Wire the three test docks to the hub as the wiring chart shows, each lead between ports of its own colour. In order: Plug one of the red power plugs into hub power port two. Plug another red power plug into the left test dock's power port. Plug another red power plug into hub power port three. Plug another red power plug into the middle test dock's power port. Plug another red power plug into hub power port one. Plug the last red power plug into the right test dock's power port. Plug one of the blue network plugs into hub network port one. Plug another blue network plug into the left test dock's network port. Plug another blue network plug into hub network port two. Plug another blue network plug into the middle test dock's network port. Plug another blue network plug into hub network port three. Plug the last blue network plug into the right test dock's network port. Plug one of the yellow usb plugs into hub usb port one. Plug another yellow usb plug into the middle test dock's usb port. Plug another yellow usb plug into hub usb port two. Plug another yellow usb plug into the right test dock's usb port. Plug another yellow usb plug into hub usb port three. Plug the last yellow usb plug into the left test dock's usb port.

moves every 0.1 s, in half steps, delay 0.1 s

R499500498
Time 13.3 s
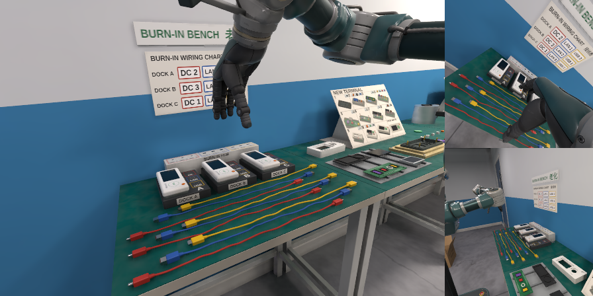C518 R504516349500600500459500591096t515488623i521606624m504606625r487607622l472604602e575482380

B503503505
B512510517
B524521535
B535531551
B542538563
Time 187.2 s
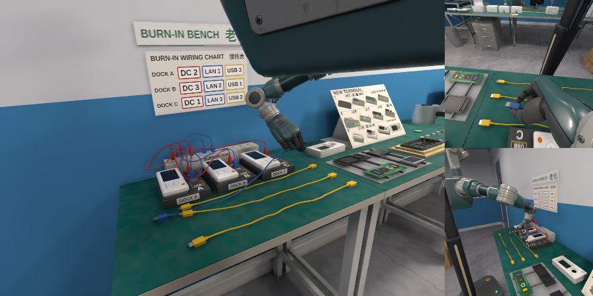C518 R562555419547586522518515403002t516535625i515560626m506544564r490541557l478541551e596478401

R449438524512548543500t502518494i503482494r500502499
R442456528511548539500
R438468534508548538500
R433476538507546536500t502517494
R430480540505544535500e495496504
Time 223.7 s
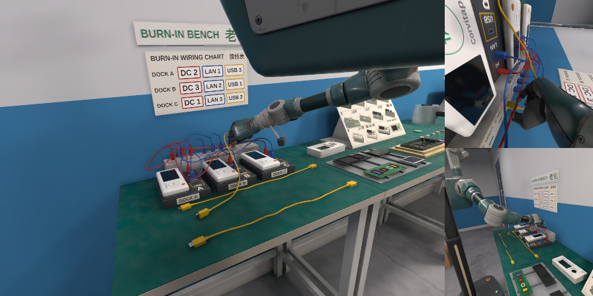C518 R509559458462557573411498455013t515527624i515567625m506543573r490541565l479539558e606502385

R503434441472486494500t500506499e526410524
R491466433453492488500t500503500i500499500
R484490431439496487500t500502500i500499500
R483502434434498489500t501505499i501494499m500500498r500500499l500500498
R479504433434502495500t499500500i500499500m500500499r500499500l501500500
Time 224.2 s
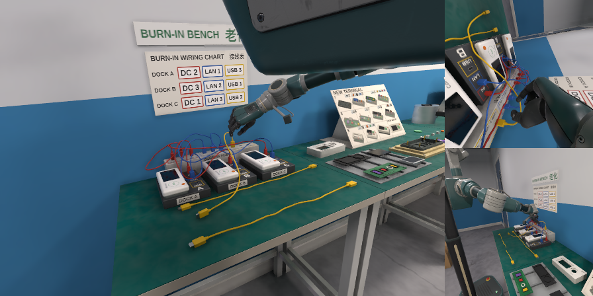C518 R509548443461578549414489449009t515530624i515566625m506544574r490541566l479539560e610484390

R474502433433506498500t500506499i500495499m500500499r500500499l500500499
R472500433434510502500t499497501i499502501m500500501r500500501l500500501
R471498434437516503500
R472500433441522501500t500496501
R477502434443528502500
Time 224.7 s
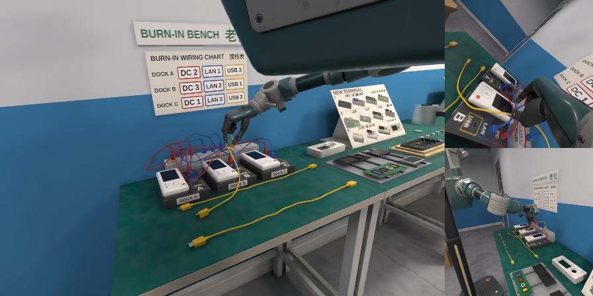C518 R503549425463593500412465469007t515531624i515563625m506543574r490540566l478539559e606489392

R479504433447532501500
R483508434448536498500e514494492
R484510431451540495500
R486516430455544494500
R488520430457546493500
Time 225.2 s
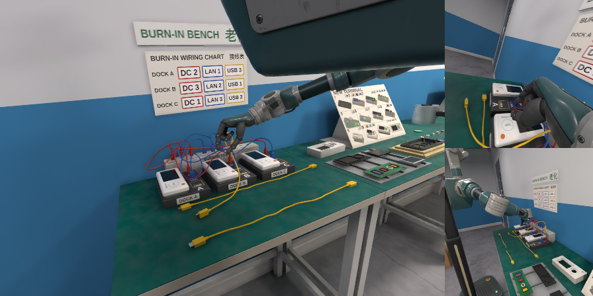C518 R498551407458585468409461514009t515530625i515564626m506543574r490541566l478539560e608489390

R493526432458548490500
R500530432460548490500
R501534429462546491500
R498544428463544493500
R491552431466542494500
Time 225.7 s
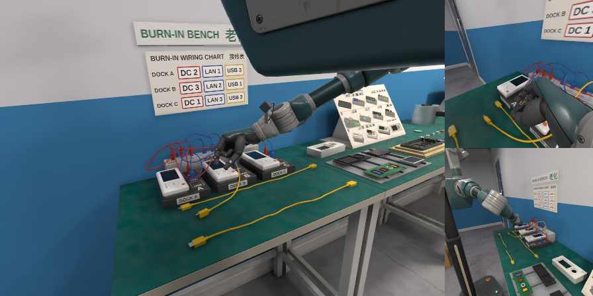C518 R496558390449575458423482561009t515530625i515564626m506543574r490541566l478539560e610486389

R481558439477532491500e473544502
R475558452488520490500e459542511
R474548471496508491500e464536507
R482538481e478532498
R489518489
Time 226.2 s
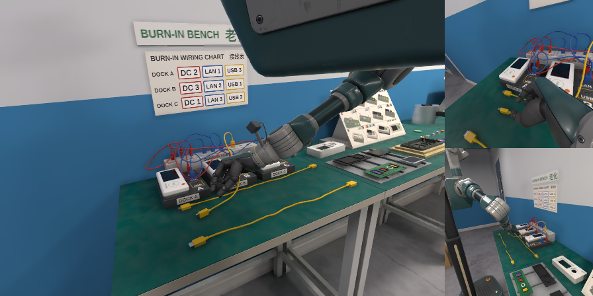C518 R491571376443570457440500580009t515530625i515564626m506543574r490541566l478539560e603497390

R495508493
hold
hold
hold
R487510488
R474520478
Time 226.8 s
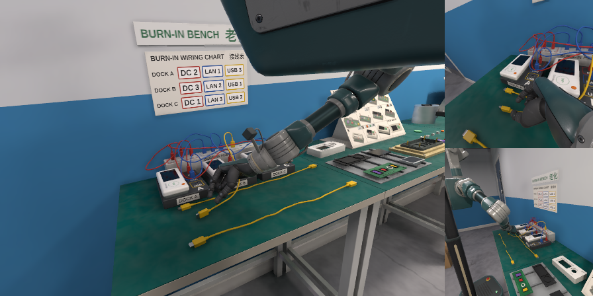C518 R490574375444571458440500580009t515530625i515564626m506543574r490541566l478539560e602500389

R468528474
R472528478
R482528481
R489524487
R495516493
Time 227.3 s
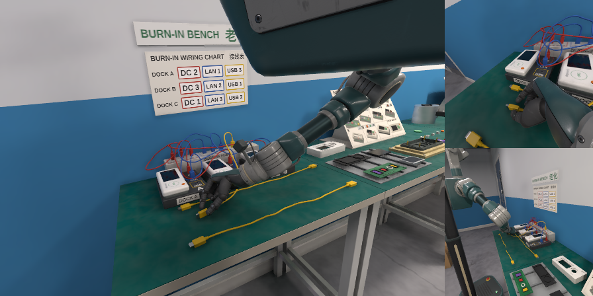C518 R484581371444571457440500580009t515530625i515564626m506543574r490541566l478539560e596508388

hold
R500504496500500500500
Rt499504500i500497500
Rt499506500i501494500
hold
R499504496t499506499i501492499
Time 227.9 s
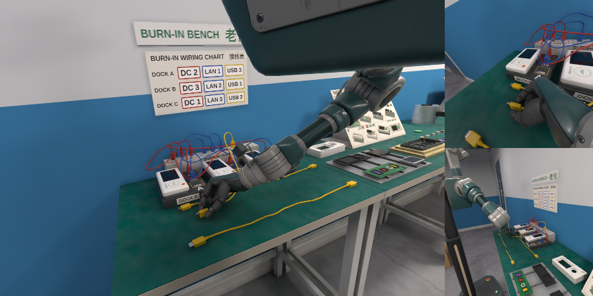C518 R483582370443571458440499580007t516532625i516563626m506543574r490541566l478539560e595509387

Rt498506499i500493499
Ri500494500
Rt498504499i500497499
Rt499510497i501492497m500500498r500500498l501500498
R499504498t499516495i502487495m500500497r500500497
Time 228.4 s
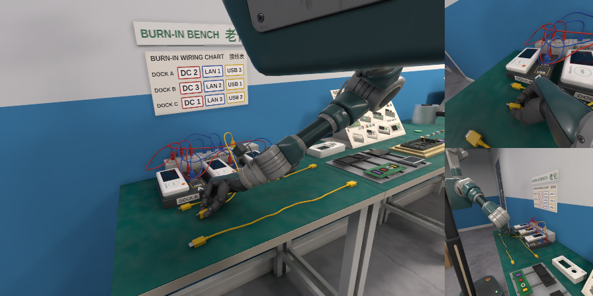C518 R483582370443570457440500580001t517534625i516556626m506544574r490541566l478539560e595509387

Rm500500497l501500497
Rm500500497r500500497
Rt499515495m500500497r500500497l500500498
R498502501m500500497r500500497l500500498
R502486499m500500497r500500497l500500498
R507466502503502501500
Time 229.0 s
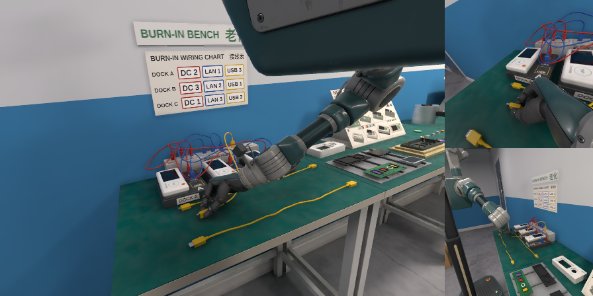C518 R483582370443570457440500580000t517535625i516555626m506544569r490540561l479539555e595509387

R521434498512504508500t500512497i502490497m500500497r500501497l500501498
R537416496525506516500t500508498i501493498m500500497
R548418492543508518500i501493498m500501498r499501499
R551432493561512513500t500509497i501492497m500501500r499501500l500501500
R549446494571516507500t500510497i501490497m500500501
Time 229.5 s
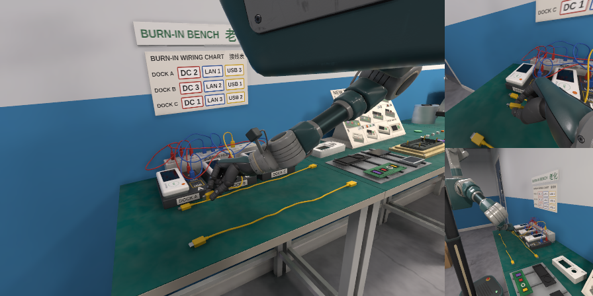C518 R490567371437572472443482580000t515536625i516556626m506544564r490541558l479540553e605502386

R547458493574518502500t501511497i502489496
R548472492574518493500i502488496m500500499r500501499l500500499
R550484491573520485500t501513496i502487495m500501498r500501498
R553492493571524473500i502488496l500501498
R554500494566526464500
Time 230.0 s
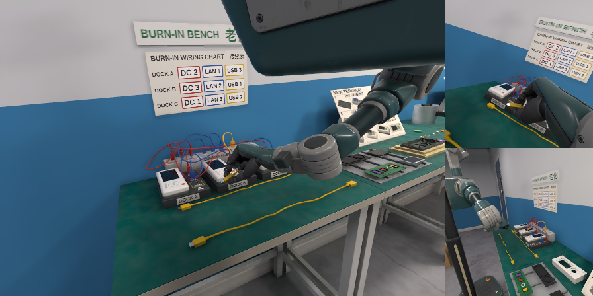C518 R503558372439574528452437561000t515536625i516556626m506545564r490542557l478541552e611504378

R552502495558530454500m500500499
R550504496551534448500
R545504500540540442500
R541504512530544437500
R522506541515548439500
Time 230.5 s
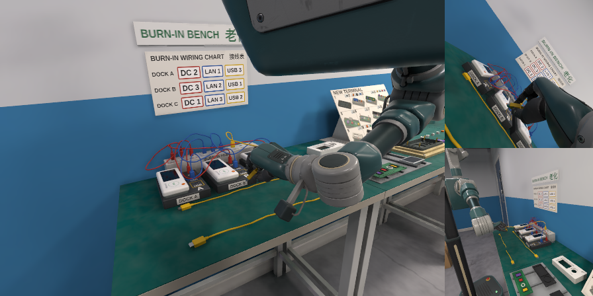C518 R518557373482566573439434544000t515536625i516556626m506545563r490543556l478542551e610516367

R503508570504550443500e449556472
R488510586488550453500e444560461
R482508586476548464500e438564444
R479506581465544475500e428560451
R478504577461540481500e411548480
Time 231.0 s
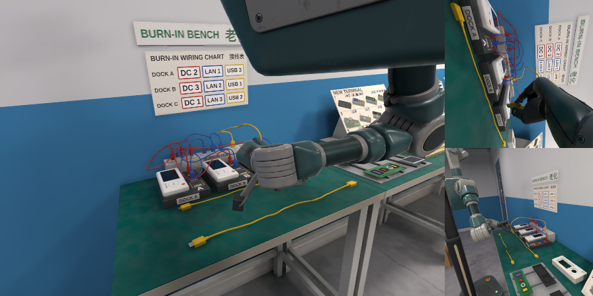C518 R522559389543561566439465571000t515536625i516556626m506545563r490543556l478542551e597531356

R475506576462534485500e407538493
R477508575467526487500e415528501
R482508560482514492500
R488504541496506495500
R495502521
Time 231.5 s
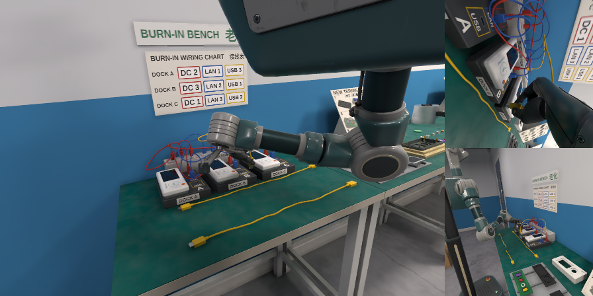C518 R517562407566568532459497591000t515536625i516556626m506545563r490543556l478542551e576540353

R497500508502500499500t501510497i502491497
R498500501502498499500t500507498i501493498m500499501r500500501l501499501
Rm500499503r500499502l501499502
Rr500499503l501499503
R501498497m500500503
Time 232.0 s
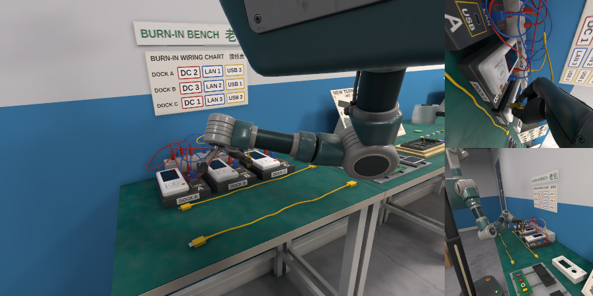C518 R517562410567567533459497591000t515536625i516557626m506544564r490542557l478541552e575540355

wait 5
R501500497
hold
hold
hold
R491506510505500502500
R481514524509498507500
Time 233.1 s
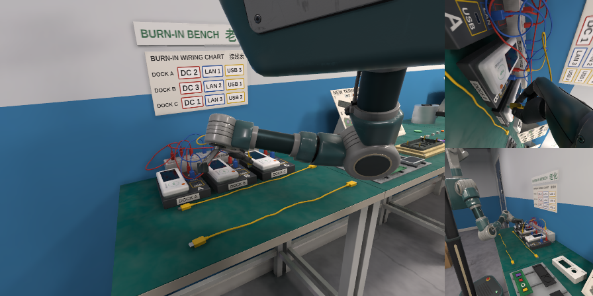C518 R517562410567567533459497591000t515536625i516557626m506544567r490542559l479541554e575540355

R475520535512496508500
R476520537510496509500
R480520531507498506500t501508498r500500501l500499501
R487516522
R494510511t501507498
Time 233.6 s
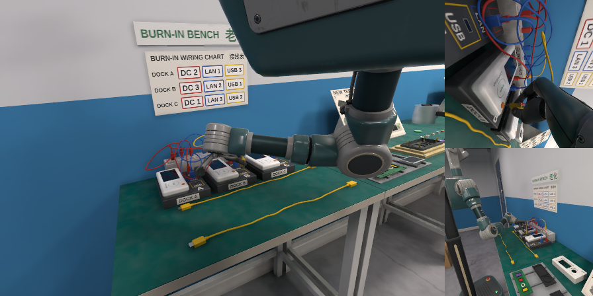C518 R512567419562568539457488590000t515536625i516557626m506544567r490542559l479541554e572540357

R499506503m500499501
hold
hold
hold
R499502496503498497500t501508498
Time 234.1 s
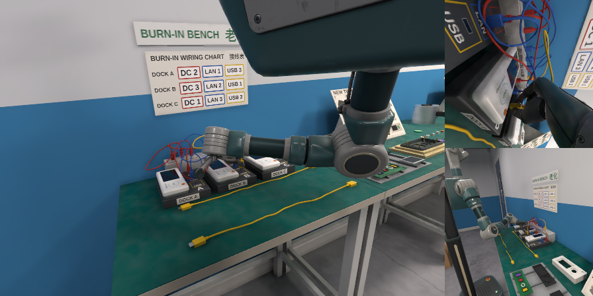C518 R511569421562568539457487590000t515536625i516557626m506543568r490542560l478540555e571540357

R499506496505498496500t501509498i502491497m500501499l501500499
R499510496r500500499
R499510496
R499510496i501491497m500500499l500501499
R500506496
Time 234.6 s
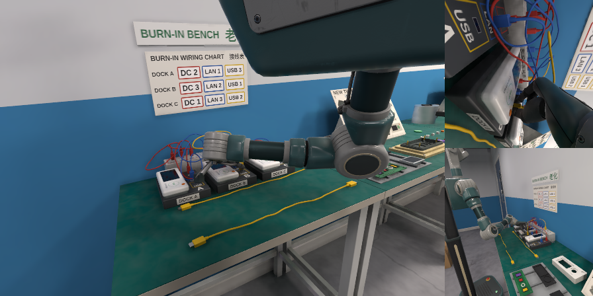C518 R511571420563566541456486589000t514536625i517556626m506544567r490541559l479540554e571540357

R501506497t501510497i501490497
Rt502511497i502489497m500500499r500501499
Rt502512496i502487496m500500498r500501498l500500499
Rt503513496i502485495m500500498r500501498l500501498
Rt503515495i502484494m500501498r500501498
Rt503516495i503483494
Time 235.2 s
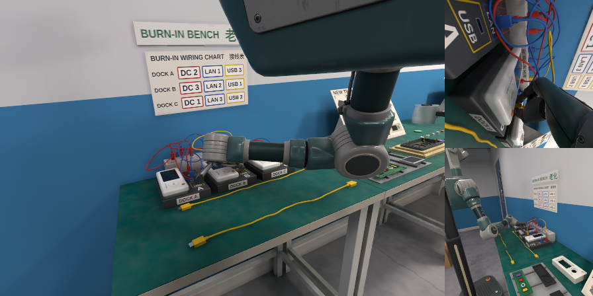C518 R510572420563566541456486589000t513537625i516556627m507544565r490542558l478541552e571540357

Rt503517494i503482493m500500499
R503502497497494503500m500500499
R503502497495490508500r500500499
R506500498492492514500
R506500498492496514500t504517494
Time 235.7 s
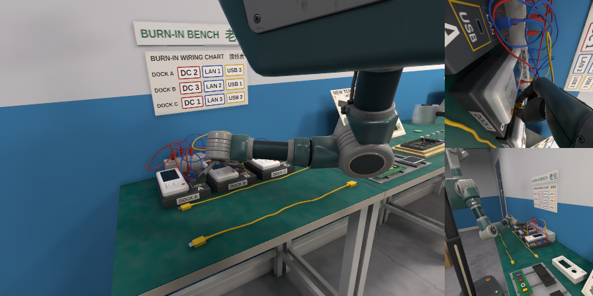C518 R510572420558569542453486587000t513537625i516556626m507545563r490543556l478542551e573540357

R504502499
hold
hold
R501512497501500502500t504525490i505474488
R502518495t506533484i507466482
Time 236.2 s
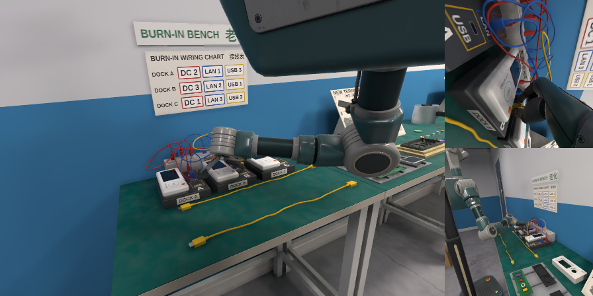C518 R511572420554573541453486587000t513537625i516556626m507545563r490543556l478542551e576539357

R505524492503500501500t506534484i507465482
R506528493503500501500i507465481
R506528493
hold
R509522496497500499500
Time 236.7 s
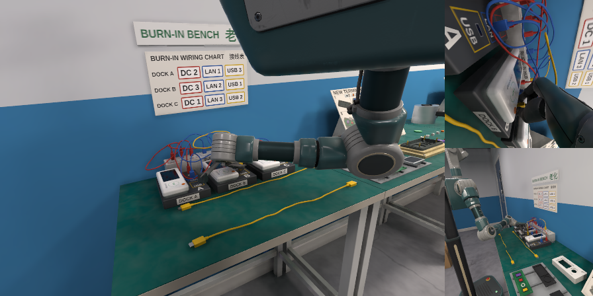C518 R510573420553573544453482587000t507543623i516559627m507545563r490543556l478542551e576540355

hold
hold
hold
R507508497
R507498497t511523490i506467484m500499501r500500501
R505492496t509507497i503483493m500501504r500498504l501498503
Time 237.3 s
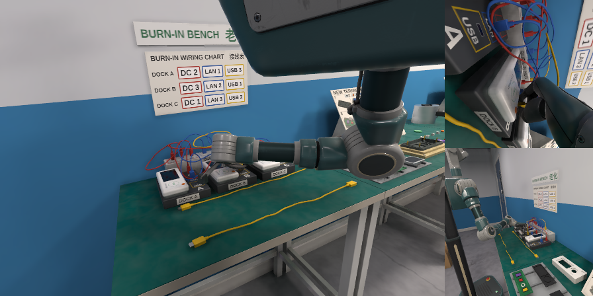C518 R510573419553572544454481587000t507543622i516559627m507545563r490543556l478542551e576540355

R501490491t507492501i500499497m500499509r500497508l500499505
R498490490t506489501i499504498m500499505r500498505l501498507
Rt505491501i498505499m500500505r500499503
Rt503494501m500500502r500500502l501499503
R499498498t501498500
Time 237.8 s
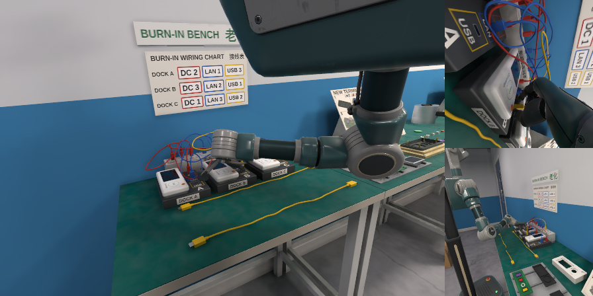C518 R511572419553573543453483587006t515532624i516561625m507544570r490540563l479539558e577540355

R499498498t500501500i500500501m500500502r500500502l500500501
Ri500499500r500500502
Rt499501500i500499500m499500501
Rm499499501
Rm500499501
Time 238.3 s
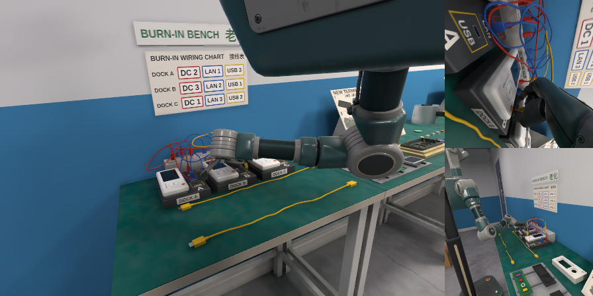C518 R510571419553573543453483587007t516531624i515562625m506544573r490540566l479539560e577540355

hold
hold
hold
hold
R493490494t500499500i500502500
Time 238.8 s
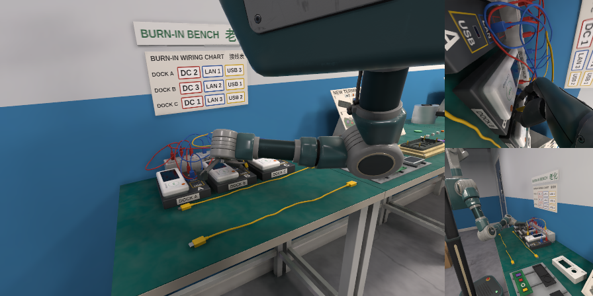C518 R510571419553573543453483587007t515531624i515562625m507544574r490540566l479539560e577540355

R488480492t500498500i500503500
R485472489
R485468489t500498500
R486460486
R487452483
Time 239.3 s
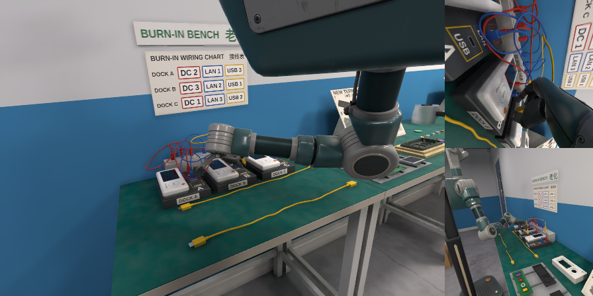C518 R508567417553573543453483587010t515529624i515565625m507544574r490540566l479539560e574540355

R491448482
R493446481
R494454485
R494464490
R496480495
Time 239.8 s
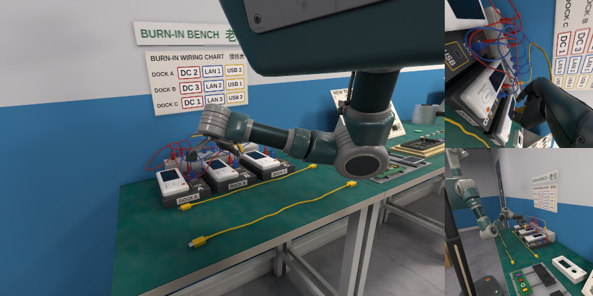C518 R505554413553573543453483587011t515528624i515565625m507544574r490540566l479539560e571540356

R497490497
hold
hold
R500498496
hold
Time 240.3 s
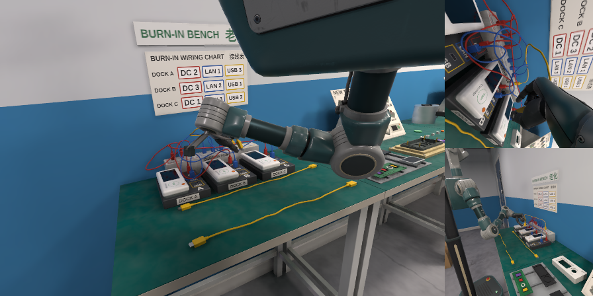C518 R505552413553573543453483587011t515528624i515565625m507544574r490540566l479539560e569540357

hold
hold
hold
hold
R508502482499498503500
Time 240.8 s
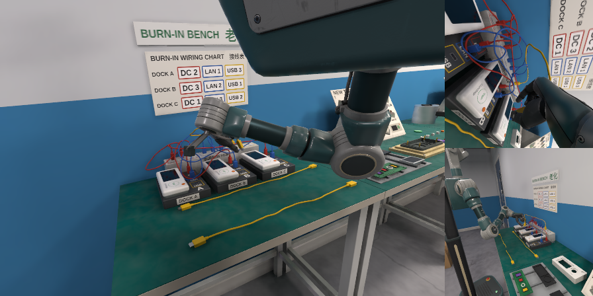C518 R505552413553573543453483587011t515528624i515565625m507544574r490540566l479539560e569540357

R518504463498494507500e540498487
R528508444505484518500
R535512440513472527500
R534520444513460540500
R528524455510450550500
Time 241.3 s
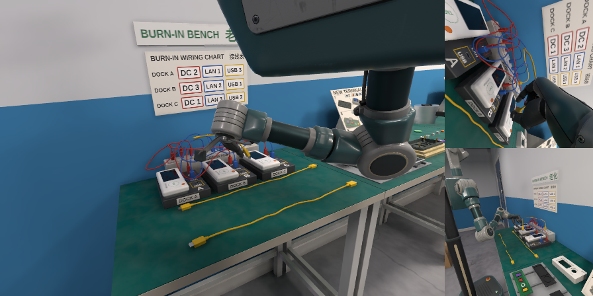C518 R509553404540577550447475581011t515528624i515565625m507544574r490540566l479539560e584538352

R522526468500446551500
R520526475491444549500
R518522480477444541500
R517518478467442532500
R517510478457440521500
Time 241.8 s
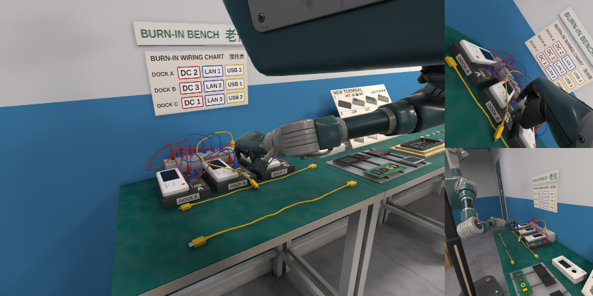C518 R513560396481583553432451554011t515528624i515565625m507544574r490540566l479539560e620511357

R517508476449440511500
R515506477444442500500
R511506479441442492500
R505508481441446486500
R504510483444452483500e464498546
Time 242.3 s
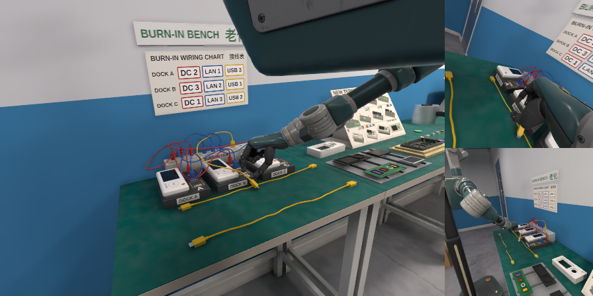C518 R517563388461592496413464533011t515528624i515565625m507544574r490540566l479539560e625483375

R503516486446456478500e467546521
R504524483447460473500e462584506
R504528483451464474500
R502530482457470478500
R501536485468476484500
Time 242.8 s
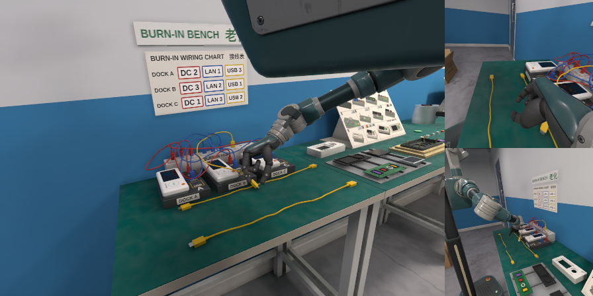C518 R520568382489582444401492507011t515528624i515565625m507544574r490540566l479539560e615493382

R499542487477482491500
R499540492489490498500
R498534494496496500500
R499522496
R499510498
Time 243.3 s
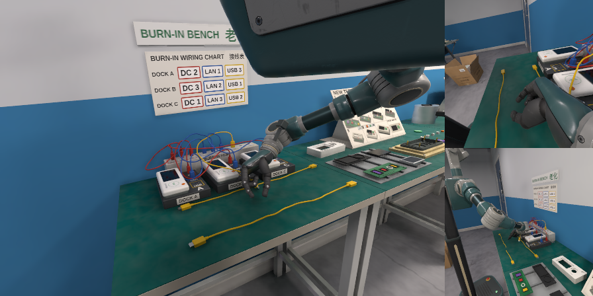C518 R520577379504570429400500495011t515528624i515565625m507544574r490540566l479539560e605507381

hold
hold
hold
R503488486i500501500
R510474477502500499500t500499500
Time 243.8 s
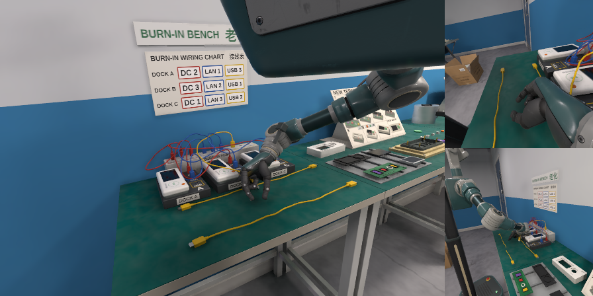C518 R520578379504570429400500495011t515528624i515565625m507544574r490540566l479539560e604508381

R516460475507500502500
R518454480515500501500
R522446496529500502500
R525442510541500501500
R525440520550500502500
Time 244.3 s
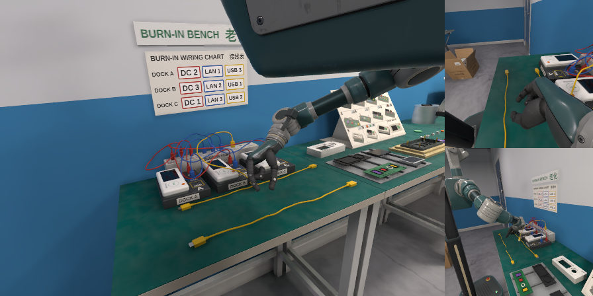C518 R525567377503580440400500495012t515528624i516566625m507544574r490540566l479539560e613495382

R523440521553500503500
R520444518549500505500
R516450515542500503500e463338533
R511466513530500501500
R508478510522500500500
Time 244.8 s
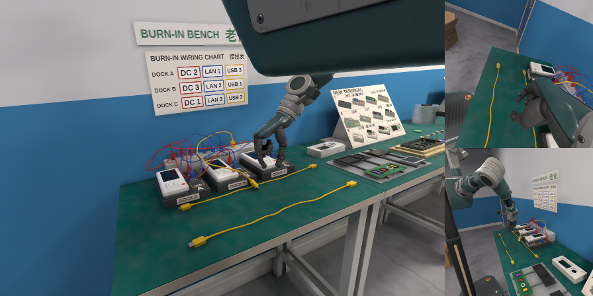C518 R530554383501597478400500495012t515528624i516566625m507544574r490540566l479539560e613454392

R506490504511500500500
R503494501504500500500
R497498499503500501500
R499500496
hold
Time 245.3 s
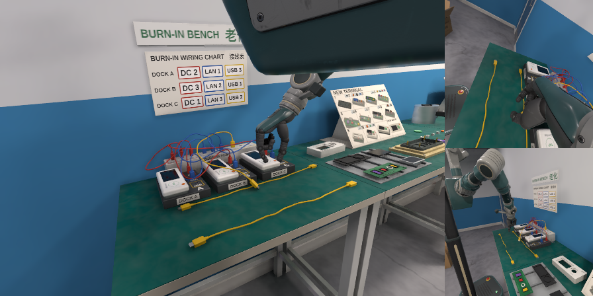C518 R531552385501599485400500495012t515528624i516566625m507544574r490540566l479539560e610445392

hold
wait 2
R496500495
hold
hold
R497500497
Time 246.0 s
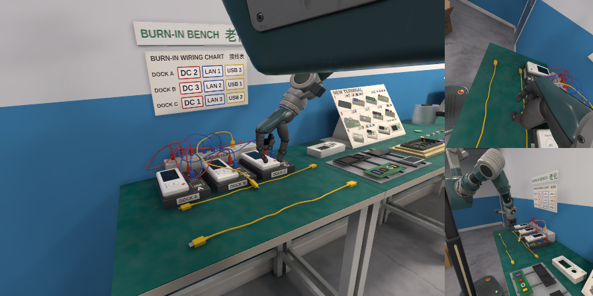C518 R531552385501599485400500495012t515528624i516566625m507544574r490540566l479539560e610444392

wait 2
R496490500502492499500i499501500
R494476500506480498500t500499500
R489464504512466498500
R484458508515454499500i500501500
R481464518515452505500e513518495
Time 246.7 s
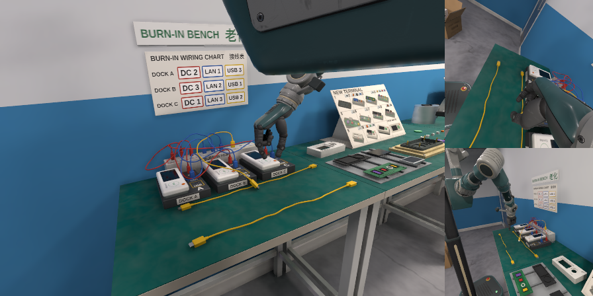C518 R530548386503599489402501482013t515527624i515566625m507544574r490540566l479539560e610443392

R480474527513456512500e517540494
R478490532515464518500
R476506533516468520500
R478524528519466516500
R483540522519458510500
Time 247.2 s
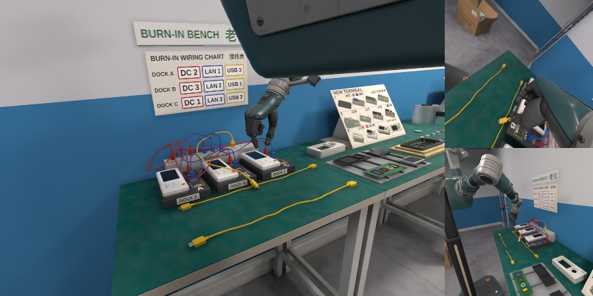C518 R525543393494600503415497448013t515527624i515567625m507544574r490540566l479539560e614453390

R487558516522448502500
R490572512524442495500
R491576510519448488500
R492572507513460484500
R495558504508476486500
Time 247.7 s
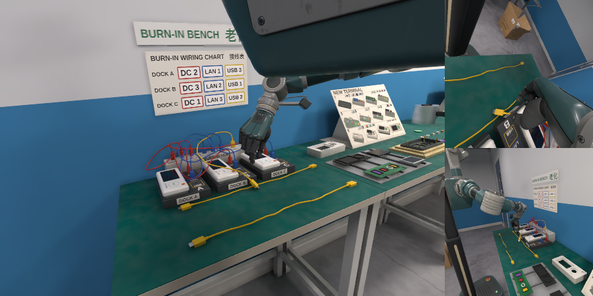C518 R522558399488598516445507417013t515527624i515567625m507544574r490540566l479539560e612489387

R497540503
R500522500
hold
hold
R499498498
